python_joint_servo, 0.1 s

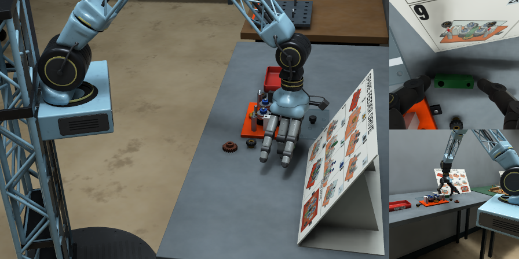R joints 10 36 -14 106 10 41 96, 660 -233 32, -2 -2 -100, -58 -82 3, 79, tips 0 -52 176, 30 123 158, 0 50 178, -30 124 157. Torso joints 472. Camera 207 -1664 949, 11 86 -50, 99 -15 -5
arm.servo_j([0.167, 0.621, -0.250, 1.846, 0.183, 0.707, 1.672])
arm.gripper.move(0.079)
arm.move_thumb(0.000, -0.052, 0.176)
arm.move_index(0.030, 0.123, 0.158)
arm.move_middle(0.000, 0.050, 0.178)
arm.move_ring(-0.030, 0.124, 0.157)
torso.move(0.472)

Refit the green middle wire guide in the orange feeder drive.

arm.gripper.move(0.071)
arm.move_thumb(0.000, -0.047, 0.176)
arm.move_index(0.030, 0.125, 0.157)
arm.move_middle(0.000, 0.045, 0.178)
arm.move_ring(-0.030, 0.124, 0.158)
